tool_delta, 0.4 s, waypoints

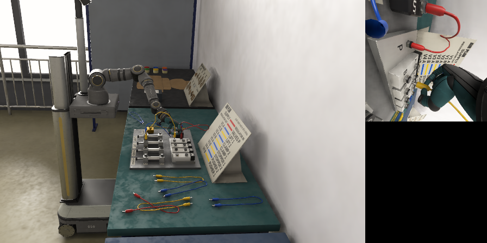R -1 738 1554, 8 52 -85, 100 -8 4, 2, tips 13 28 90, 16 46 91, 5 38 52. Base. Camera 832, 2 39 92, 100 -6 0

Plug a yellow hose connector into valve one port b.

R503500499500496506499t502510495i502492495m500500500 B500500500
